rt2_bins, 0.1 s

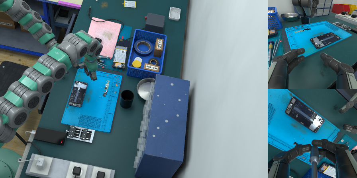R 696 175 106, 0 1 -100, -19 98 1, 0, tips 0 -10 130, 12 6 131, -12 9 131. L 611 279 51, 47 -72 -51, -84 -54 0, 40, tips 0 29 145, 12 -28 146, -12 -28 147. Camera 455 -762 1531, 26 48 -84, 95 -29 13

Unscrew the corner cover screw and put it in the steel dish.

0 133 127 133 131 127 95 255 128 128 128 128 128 128 128 128 128 128 128 128 128 128 128 174 128 128 128 128 128 128 128 128 128
